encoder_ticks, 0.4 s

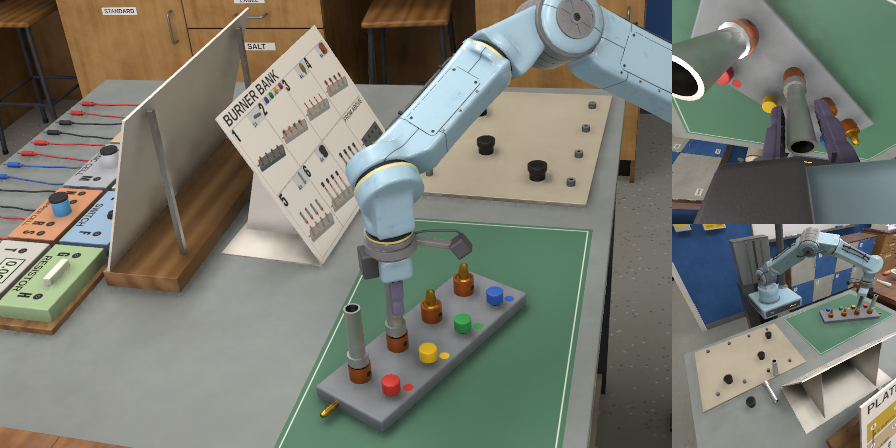R joints -14 52 41 76 -56 77 7, 564 351 109, 0 0 -100, 48 -88 0, 31. Torso joints 518. Base. Camera 261 1320 860, 31 -80 -52, -95 -30 -11
1894,2634,2509,2907,1415,2922,2130,31,518,0,0,2048

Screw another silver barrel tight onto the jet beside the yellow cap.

1916,2642,2550,2921,1378,2931,1946,31,518,0,0,2048
